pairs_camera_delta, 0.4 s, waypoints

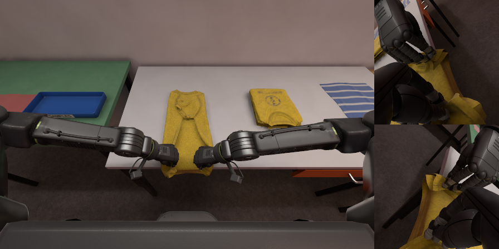R 55 157 540, 0 58 81, -98 -15 11, 0, tips 12 48 100, 18 37 104, 4 42 105, -11 42 103, -24 44 91. L -60 150 547, 0 58 82, -99 13 -9, 0, tips 13 -35 106, 18 -45 106, 3 -41 107, -11 -38 102, -24 -40 92. Base. Head 0 54. Camera 1384, 0 -58 -81

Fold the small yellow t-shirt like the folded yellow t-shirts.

R: position x=+0 y=+2 z=-1 rotation rx=-0.1 ry=+0.0 rz=+0.0 grip=+1 thumb thumb_x=+7 thumb_y=+29 thumb_z=-25 index index_x=-4 index_y=-23 index_z=-15 middle middle_x=+0 middle_y=-16 middle_z=-8 ring ring_x=+0 ring_y=-4 ring_z=+0 little little_x=+1 little_y=-4 little_z=+0 | L: position x=+0 y=+3 z=-1 rotation rx=-0.1 ry=-0.4 rz=+0.3 thumb thumb_x=+8 thumb_y=-48 thumb_z=-35 index index_x=-3 index_y=+28 index_z=-16 middle middle_x=+3 middle_y=+16 middle_z=-10 ring ring_x=+0 ring_y=-1 ring_z=+0 little little_x=+0 little_y=+0 little_z=+0 | base forward=+0 left=+0 turn_left=+0.0
